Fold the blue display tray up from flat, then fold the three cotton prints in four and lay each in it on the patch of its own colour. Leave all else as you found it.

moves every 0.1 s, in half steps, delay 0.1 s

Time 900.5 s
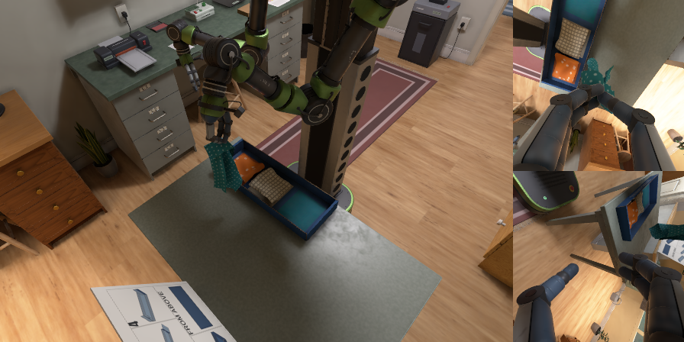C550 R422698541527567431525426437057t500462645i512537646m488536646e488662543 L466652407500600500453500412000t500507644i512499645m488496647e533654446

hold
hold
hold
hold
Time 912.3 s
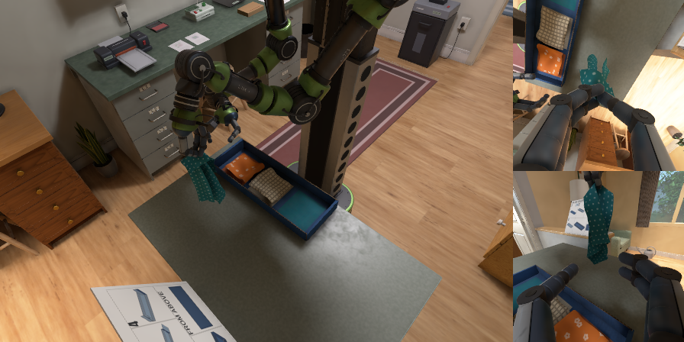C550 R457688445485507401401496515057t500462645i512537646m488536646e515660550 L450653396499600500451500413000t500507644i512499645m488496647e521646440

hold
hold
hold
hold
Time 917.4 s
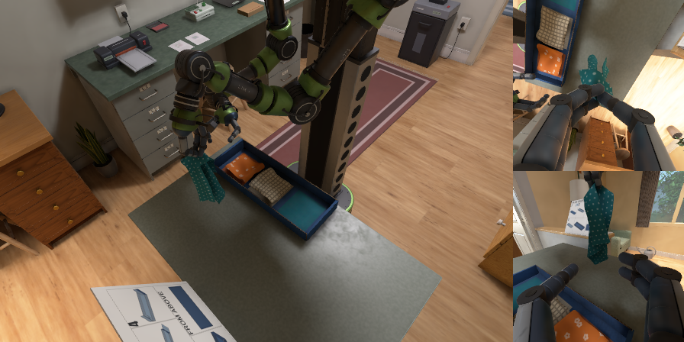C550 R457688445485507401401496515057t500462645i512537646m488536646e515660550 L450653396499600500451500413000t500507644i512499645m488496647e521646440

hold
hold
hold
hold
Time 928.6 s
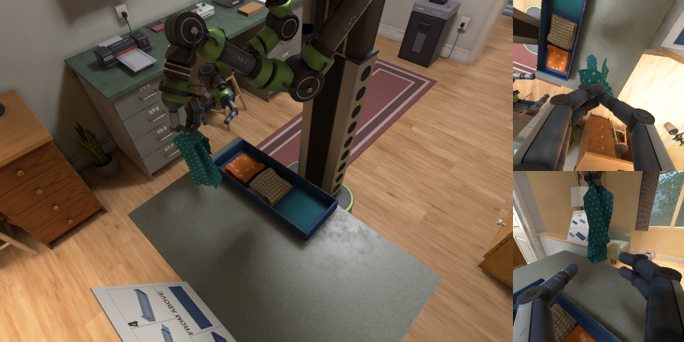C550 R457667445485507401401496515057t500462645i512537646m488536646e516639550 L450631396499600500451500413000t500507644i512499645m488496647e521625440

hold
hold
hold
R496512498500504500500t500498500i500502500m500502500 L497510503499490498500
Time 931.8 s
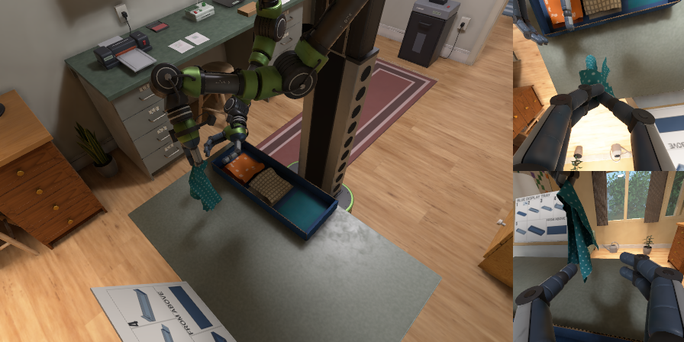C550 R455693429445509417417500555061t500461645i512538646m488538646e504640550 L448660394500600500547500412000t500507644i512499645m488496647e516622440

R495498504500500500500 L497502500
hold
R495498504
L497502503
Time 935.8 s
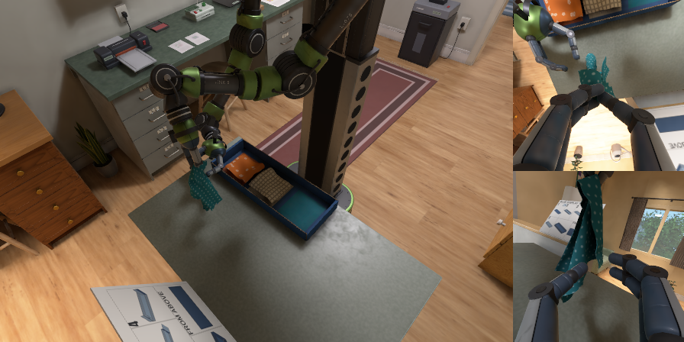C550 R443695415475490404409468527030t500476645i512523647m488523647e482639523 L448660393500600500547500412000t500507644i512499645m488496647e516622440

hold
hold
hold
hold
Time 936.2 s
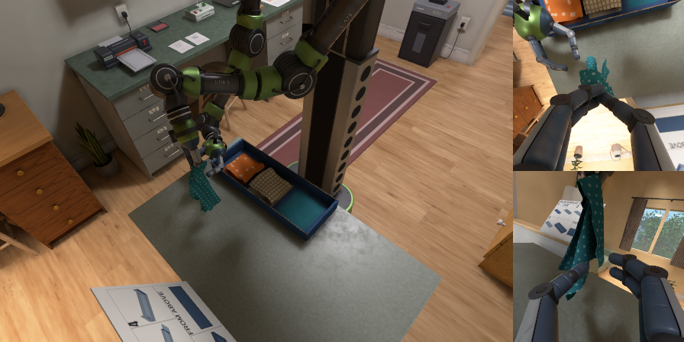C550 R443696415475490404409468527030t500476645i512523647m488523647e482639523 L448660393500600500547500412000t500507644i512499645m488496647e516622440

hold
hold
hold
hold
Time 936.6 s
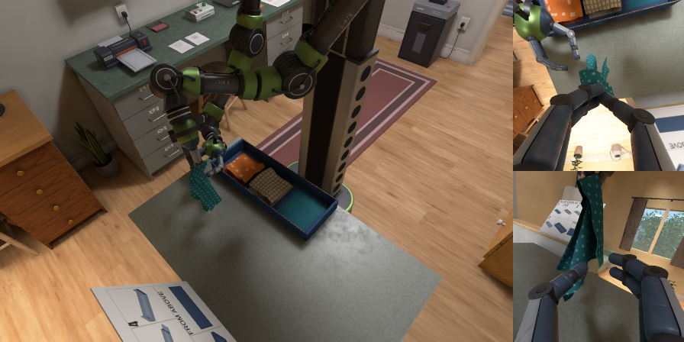C550 R443696415475490404409468527030t500476645i512523647m488523647e482639523 L448660393500600500547500412000t500507644i512499645m488496647e516622440

hold
hold
hold
hold
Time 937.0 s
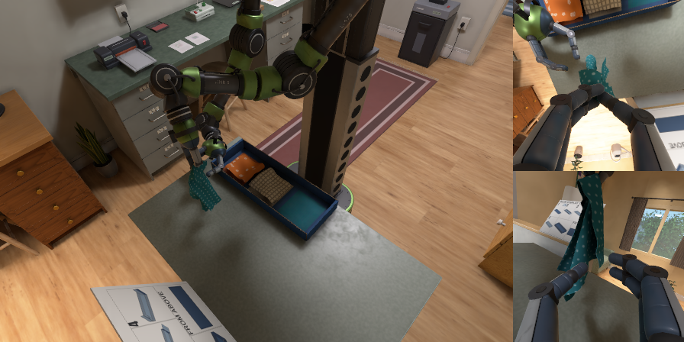C550 R443696415475490404409468527030t500476645i512523647m488523647e482639523 L448660393500600500547500412000t500507644i512499645m488496647e516622440

R498502501
R495500491
R493498480
R491498468
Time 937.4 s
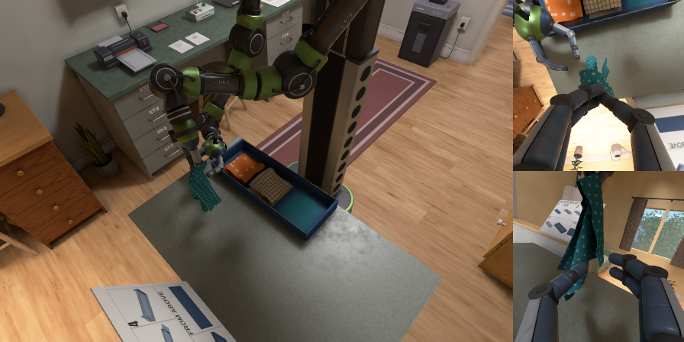C550 R443695414475489404409468527030t500476645i512523647m488523647e481638522 L448660393500600500547500412000t500507644i512499645m488496647e516622440

R491498465
R490498464
R489496465
R490496464
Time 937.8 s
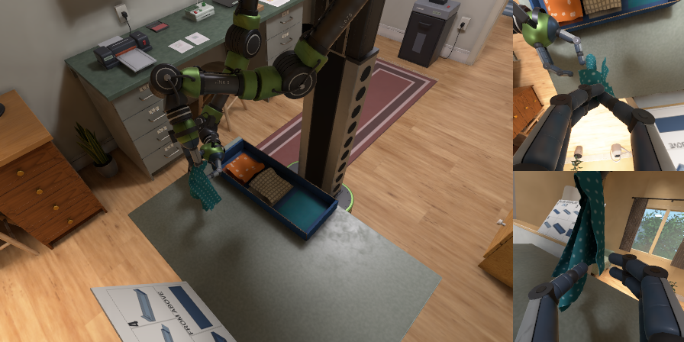C550 R442695408475489404409468527030t500476645i512523647m488523647e478636517 L448660393500600500547500412000t500507644i512499645m488496647e516622440

R491496465
hold
R495500488
hold
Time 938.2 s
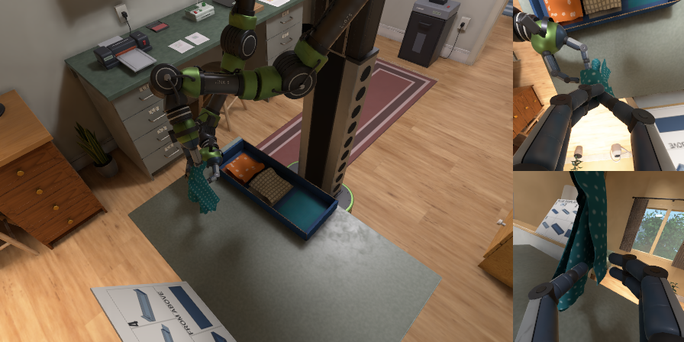C550 R441694403475489404409468527030t500476645i512523647m488523647e475634512 L448660393500600500547500412000t500507644i512499645m488496647e516622440

hold
hold
hold
hold
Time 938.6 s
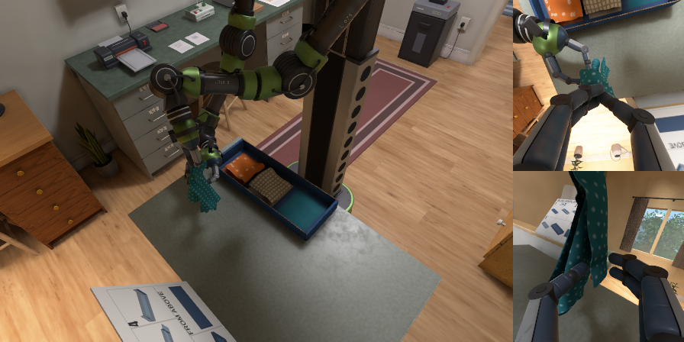C550 R441694403475490404409468527030t500476645i512523647m488523647e475634512 L448660393500600500547500412000t500507644i512499645m488496647e516622440

hold
R500500503
hold
hold
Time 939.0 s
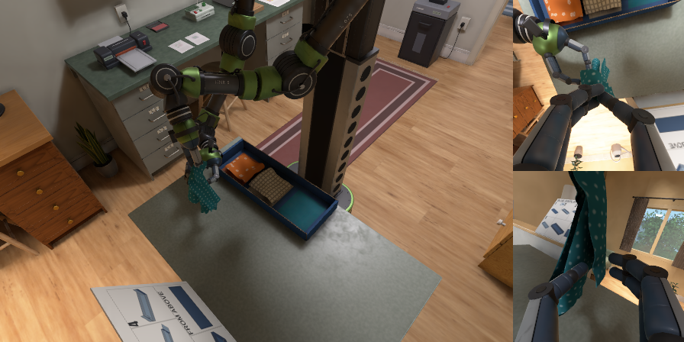C550 R441694403475490404409468527030t500476645i512523647m488523647e475634512 L448660393500600500547500412000t500507644i512499645m488496647e516622440

hold
hold
hold
hold
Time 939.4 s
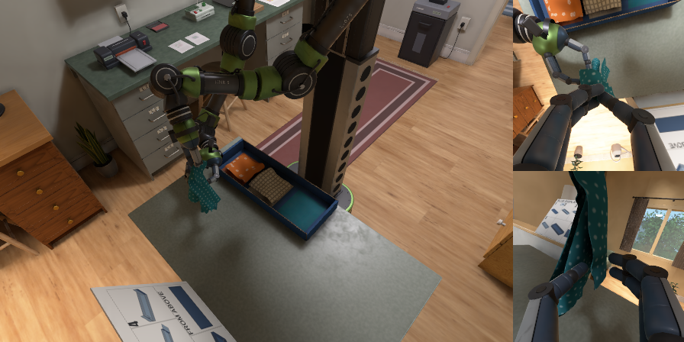C550 R441694403475490404409468527030t500476645i512523647m488523647e475634512 L448660393500600500547500412000t500507644i512499645m488496647e516622440

hold
hold
hold
hold
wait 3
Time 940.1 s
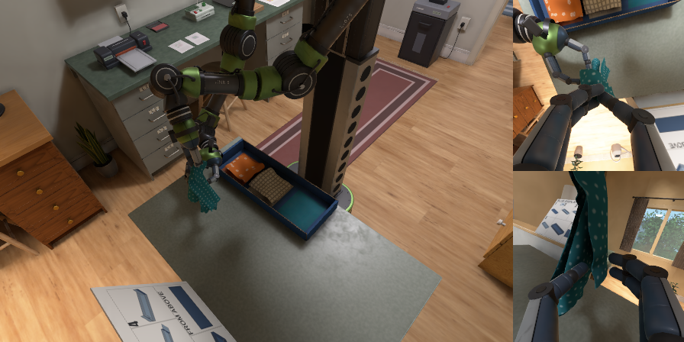C550 R441694403475490404409468527030t500476645i512523647m488523647e475634512 L448660393500600500547500412000t500507644i512499645m488496647e516622440

hold
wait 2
Rt500505500i500495500m500495500
hold
Rt500505500i500495500m500495500
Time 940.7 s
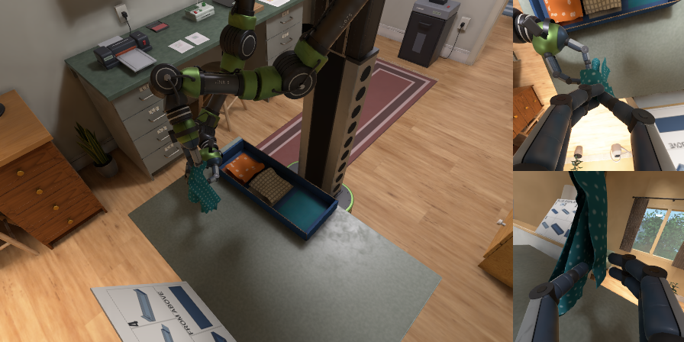C550 R441694403475490404409468527023t500479645i512520647m488520647e475634512 L448660393500600500547500412000t500507644i512499645m488496647e516622440

Rt500505500i500495500m500495500
Rt500505500i500495500m500495500
Rt500505500i500495500m500495500
Rt500505500i500495500m500494500
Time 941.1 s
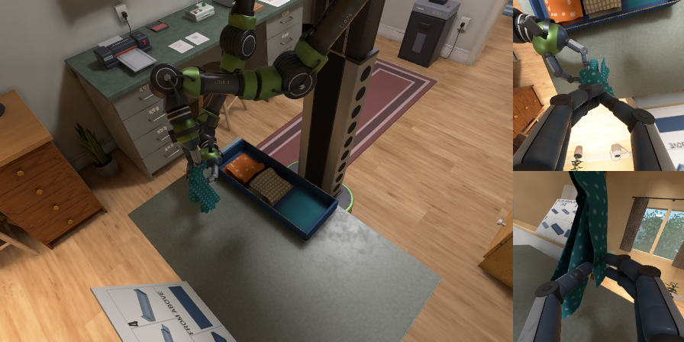C550 R441694403475490404409468527011t500486645i512514647m488514647e475634512 L448660393500600500547500412000t500507644i512499645m488496647e516622440

Rt500505500i500495500m500494500
Rt500505500i500495500m500494500
Rt500505500i500495500m500494500
Rt500505500i500495500m500494500
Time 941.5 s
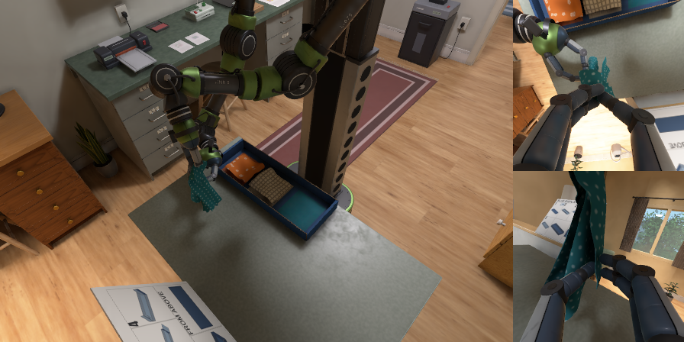C550 R441694403475490404409468527000t500491645i512509647m488508647e475634512 L448660393500600500547500412000t500507644i512499645m488496647e516622440

Rt500505500i500495500m500494500
Rt500505500i500494500m500494500
Rt500506500i500494500m500494499
Rt500505498i500496498m500494497
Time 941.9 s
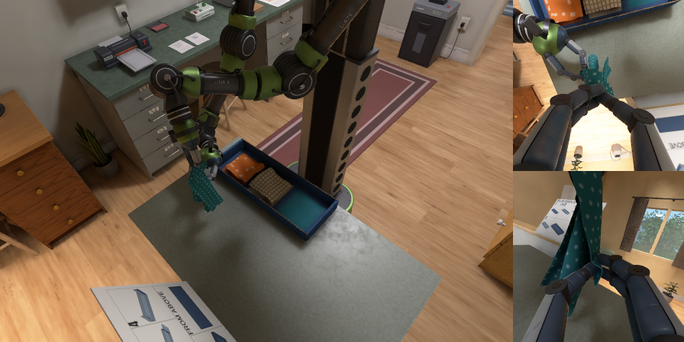C550 R441694403475490404409468527000t500493647i512506648m488505649e475634512 L448660393500600500547500412000t500507644i512499645m488496647e516622440

Rt500510495i500492496m500490495
Rt500512494i500490495m500489495
hold
hold
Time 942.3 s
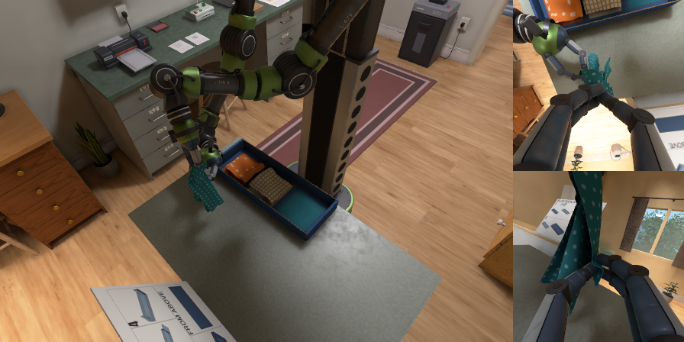C550 R441694403475490404409468527000t500493647i512505648m488505648e475634512 L448660393500600500547500412000t500507644i512499645m488496647e516622440

hold
hold
hold
hold
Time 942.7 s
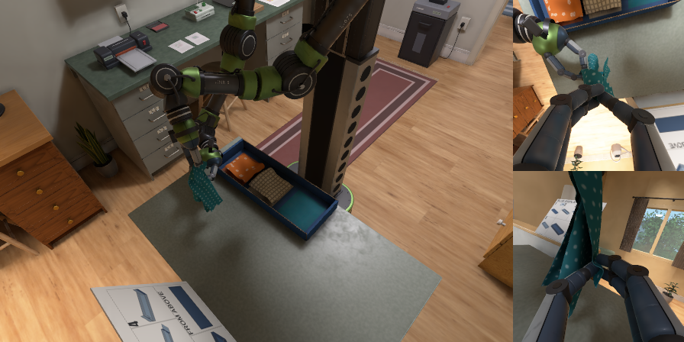C550 R441694403475490404409468527000t500493647i512505648m488504648e475634512 L448660393500600500547500412000t500507644i512499645m488496647e516622440

hold
hold
hold
hold
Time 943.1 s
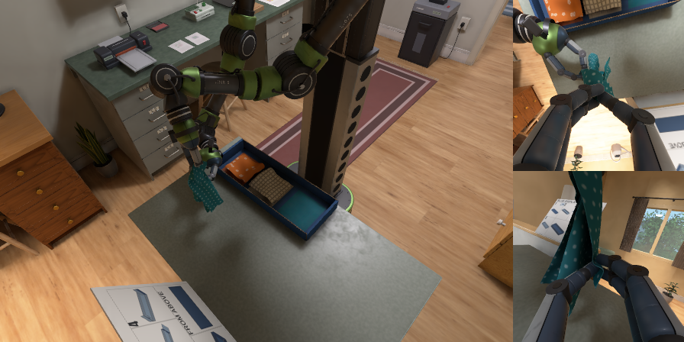C550 R441694403475490404409468527000t500493647i512505648m488504648e475634512 L448660393500600500547500412000t500507644i512499645m488496647e516622440

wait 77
R491492511506500508500
R483482520516502515500
R475474529524502522500
R472468532526504525500
R470468533528504526500
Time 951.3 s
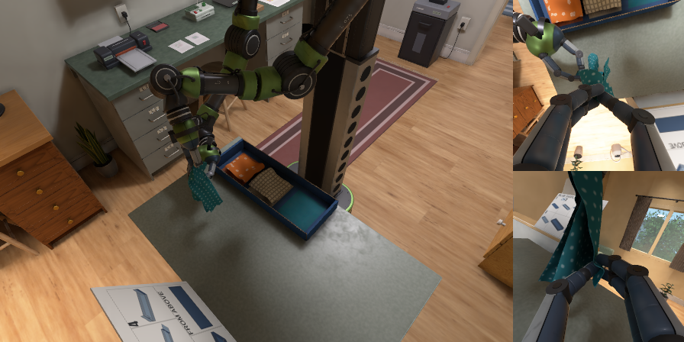C550 R438690406475498403413457523000t500493647i512505648m488504648e482638522 L448660393500600500547500412000t500507644i512499645m488496647e516622440

R471468530528504526500
R471470530526504525500
R472470529526504525500
R474468528526504525500
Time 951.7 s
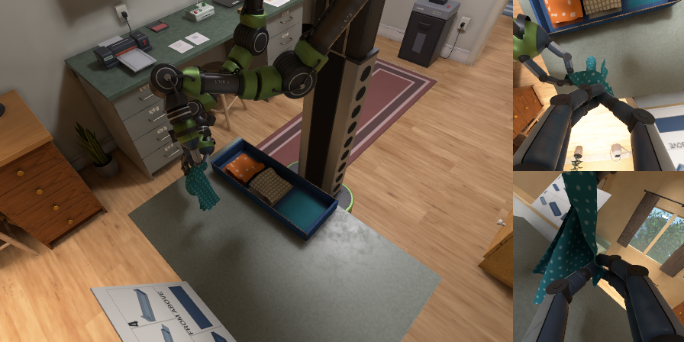C550 R434686410473507404419444518000t500493647i512505648m488504648e487640529 L448660393500600500547500412000t500507644i512499645m488496647e516622440

R478462527528504526500
R479458525528504526500
R483456523529504525500
R483454520529504525500
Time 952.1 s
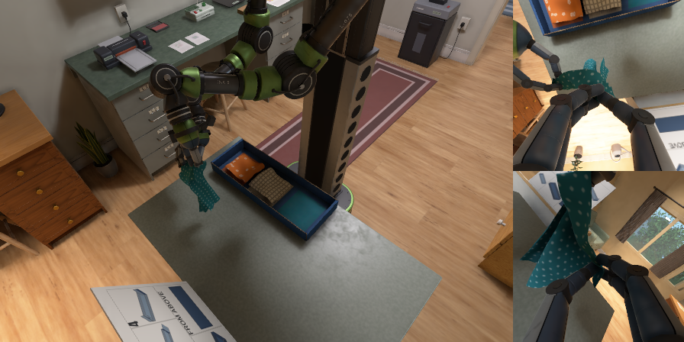C550 R431680413470518406428431510000t500493647i512505648m488504648e491641532 L448660393500600500547500412000t500507644i512499645m488496647e516622440

R483456520529504525500
R483456520528504526500
R483456520526504525500
R486454517526504525500
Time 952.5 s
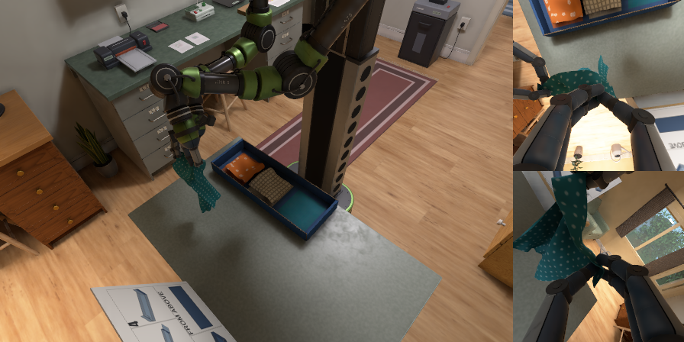C550 R429673416465528411439421499000t500493647i512505648m488504648e493641534 L448660393500600500547500412000t500507644i512499645m488496647e516622440

R489452515526504525500
R492450509529504525500
R495448507529504525500
R497448505529504525500
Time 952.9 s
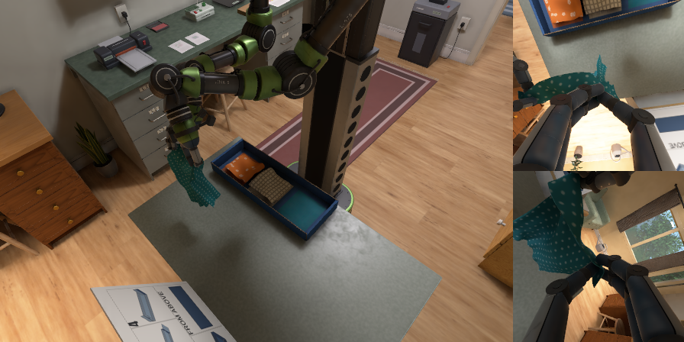C550 R427665418459536416450414488000t500494647i512505648m488504648e492641533 L448660393500600500547500412000t500507644i512499645m488496647e516622440

R498448504528504526500
R498448504528504526500
R498450504526504525500
R498464504
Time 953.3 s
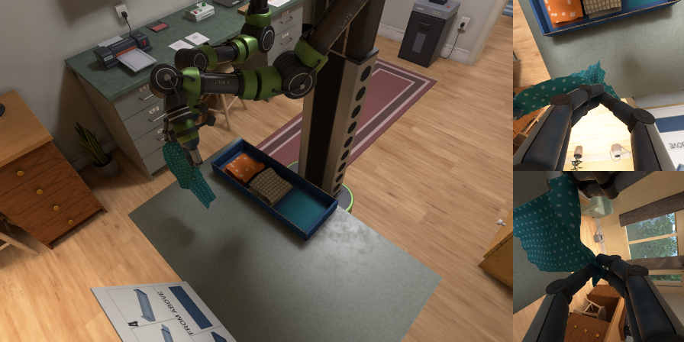C550 R427657418452542423462411475000t500494646i512505648m488504648e491640529 L448660393500600500547500412000t500507644i512499645m488496647e516622440

R497480503511502509500
hold
hold
hold
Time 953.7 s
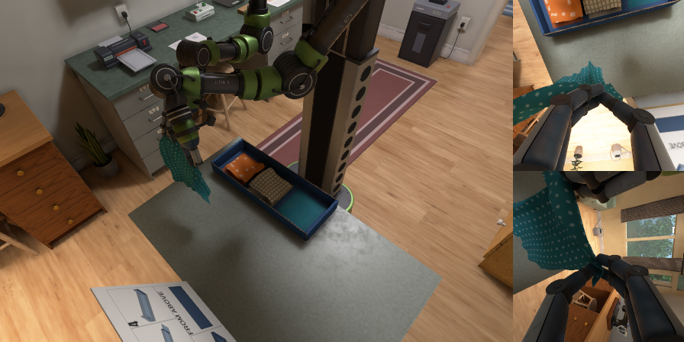C550 R427653418448544427467411469000t500494646i512505648m488504648e490640528 L448660393500600500547500412000t500507644i512499645m488496647e516622440

hold
hold
hold
hold
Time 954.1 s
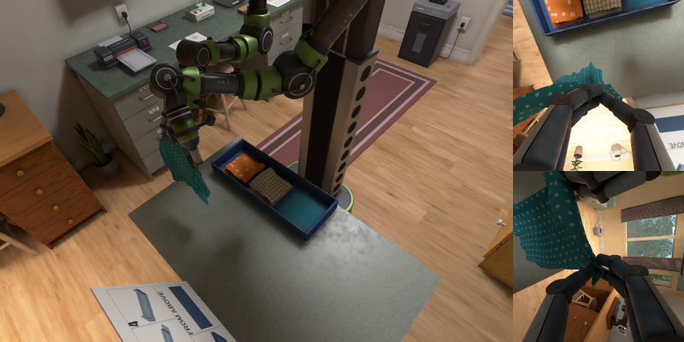C550 R427653418448544427467411469000t500494646i512505648m488504648e490640528 L448660393500600500547500412000t500507644i512499645m488496647e516622440

hold
hold
hold
hold
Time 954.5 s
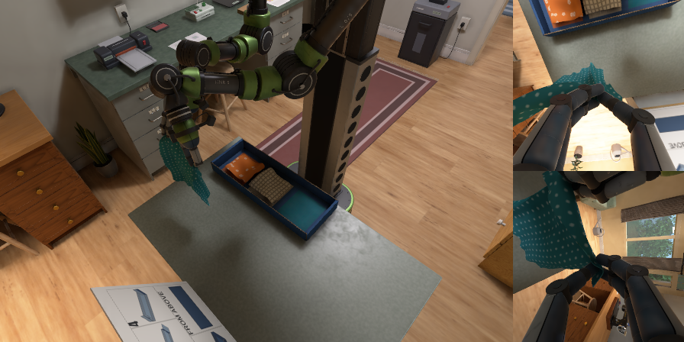C550 R427653418448544427467411469000t500494646i512505648m488504648e490640528 L448660393500600500547500412000t500507644i512499645m488496647e516622440

hold
hold
hold
hold
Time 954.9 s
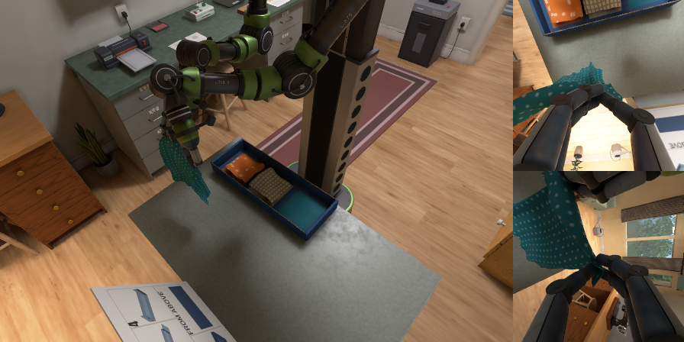C550 R427653418448544427467411469000t500494646i512505648m488504648e490640528 L448660393500600500547500412000t500507644i512499645m488496647e516622440

hold
hold
hold
hold
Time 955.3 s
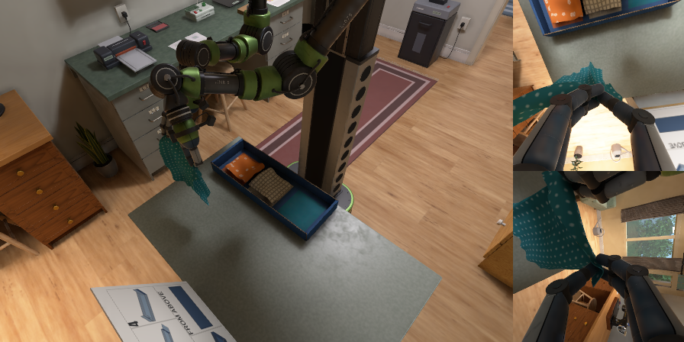C550 R427653418448544427467411469000t500494646i512505648m488504648e490640528 L448660393500600500547500412000t500507644i512499645m488496647e516622440

hold
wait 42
Lt500499499i500499499m500502498
Lt500508501i500489501m500492500
Lt500516502i500483501m500483500
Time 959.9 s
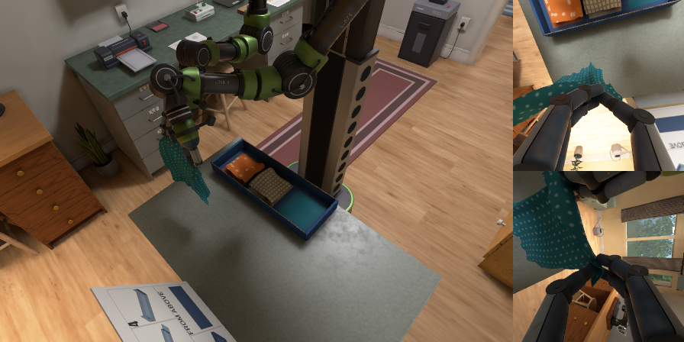C550 R427653418448544427467411469000t500494647i512505648m488504648e490640528 L448660393500600500547500412000t500508644i512497645m488494646e516622440

Lt500518502i500482501m500481500
Lt500512501i500485501
Lm500493500
hold
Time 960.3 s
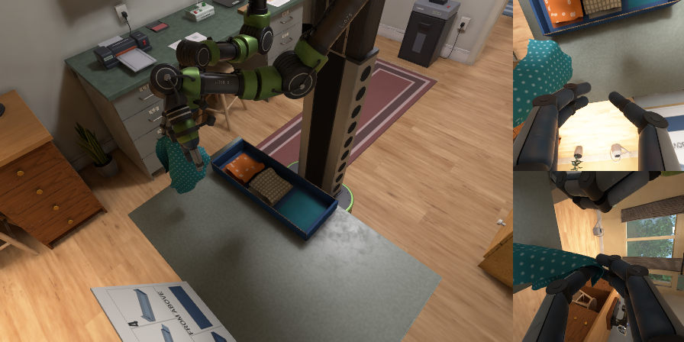C550 R427653418448544427467411469000t500494647i512505648m488504648e490640528 L448660393500600500547500412030t500525646i512478647m488477646e516622440

hold
hold
hold
hold
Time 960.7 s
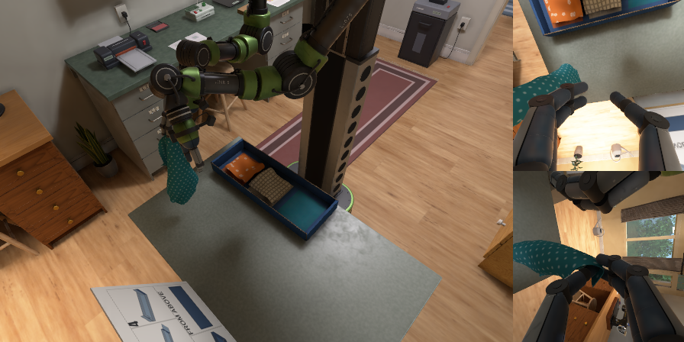C550 R427653418448544427467411469000t500494647i512505648m488504648e490640528 L448660393500600500547500412032t500525646i512477647m488476646e516622440

hold
hold
hold
hold
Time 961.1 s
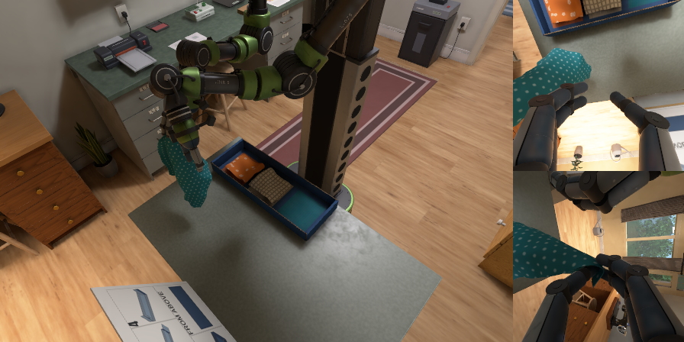C550 R427653418448544427467411469000t500494647i512505648m488504648e490640528 L448660393500600500547500412032t500525646i512477647m488476646e516622440

hold
hold
hold
hold
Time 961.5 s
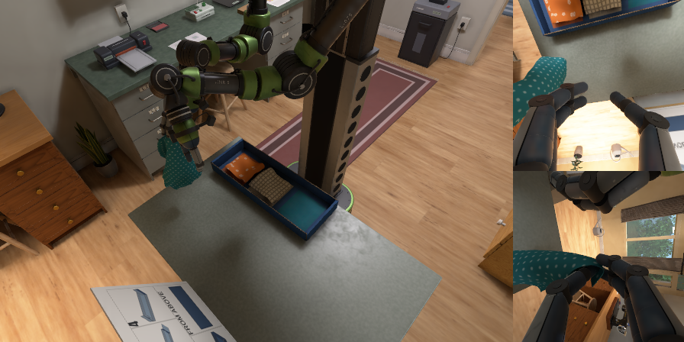C550 R427653418448544427467411469000t500494647i512505648m488504648e490640528 L448660393500600500547500412032t500525646i512477647m488476646e516622440

hold
hold
L514532501511498507500
L530562501523496515500
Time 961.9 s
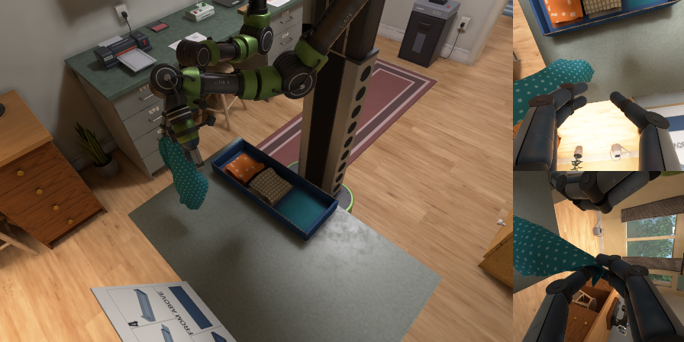C550 R427653418448544427467411469000t500494647i512505648m488504648e490640528 L448661393499600501547501412032t500525646i512477647m488476646e517622439

L543586501534494521500
L548590504536492524500
L547584510538490526500
L544578518538488526500
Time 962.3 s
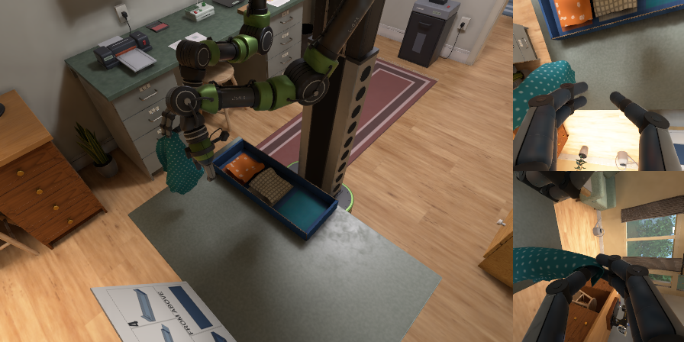C550 R427653418448544427467411469000t500494647i512505648m488504648e490640528 L455674394487597520549524416032t500525646i512477647m488476646e528628437

L539570522538484523500
L539564524538482523500
L539554522538480520500
R498502504 L539548522538480520500
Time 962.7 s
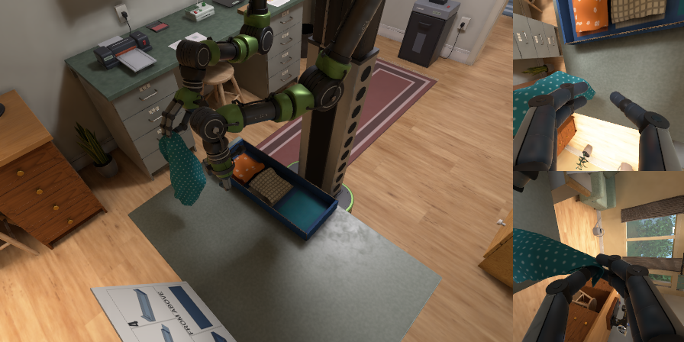C550 R427653418448544427467411469000t500494647i512505648m488504648e490640528 L462685397471587539552549430032t500525646i512477647m488476646e538633437

L540540519538478520500
L538536520537478519500
L534530524537476519500
L527524529536474517500
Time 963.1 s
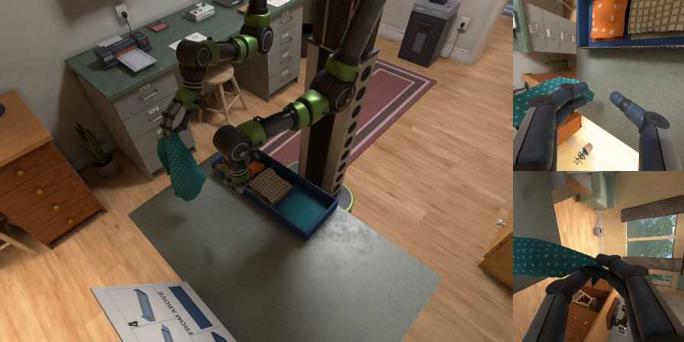C550 R427653418448544427467411469000t500494647i512505648m488504648e490640528 L467690400459576551554565447032t500525646i512477647m488476646e546636438

L522520532537474516500
L519516531536474514500
L518512527537472513500
L519510526536472511500
